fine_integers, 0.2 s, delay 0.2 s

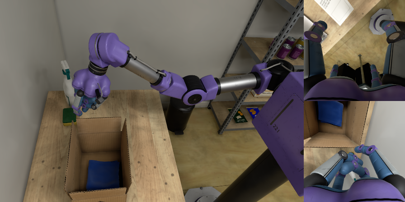R 841 -244 301, 34 13 -93, 75 -63 19, 0, tips 0 23 146, 14 0 179, 0 -25 100, -16 0 180. L 444 406 299, 0 0 -100, 0 -100 0, 195, tips 0 110 179, 110 0 179, 0 -110 179, -110 0 179. Camera 781 300 940, -24 -64 -73, -97 21 13
84070,-24398,30091,27429,13399,5788,0,0,2261,14607,1437,-26,17856,-1,-2479,10045,-1635,5,17951,44406,40557,29860,31396,-1,20,19540,0,10978,17881,10986,0,17877,2,-10986,17877,-10986,-5,17877

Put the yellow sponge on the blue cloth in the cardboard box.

86956,-32306,25382,24597,14529,7257,27,0,2761,13811,1446,-25,17854,-1,-2468,10868,-1444,5,17897,44411,40557,29862,31420,0,6,19540,0,10979,17881,10987,0,17877,2,-10986,17877,-10987,-4,17877
